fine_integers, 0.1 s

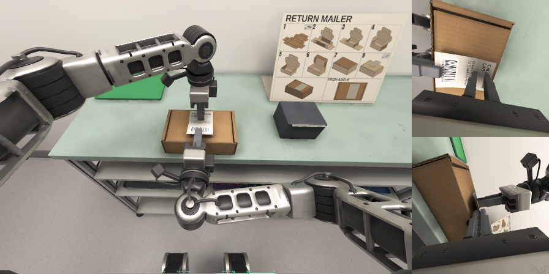R 413 20 81, 100 -5 -4, 4 0 100, 4. L 498 14 78, 0 0 -100, 100 -3 0, 16. Base. Head 0 52. Camera 115 0 443, 62 0 -78, 0 -100 0
41276,2014,8073,12588,12006,11566,406,49815,1434,7774,22525,21850,26,1597,0,0,0,-17,9009

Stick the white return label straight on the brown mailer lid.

39055,2124,8182,12584,12021,11573,715,49791,1478,7354,22543,21849,-9,1608,13,-15,-5,2,9000
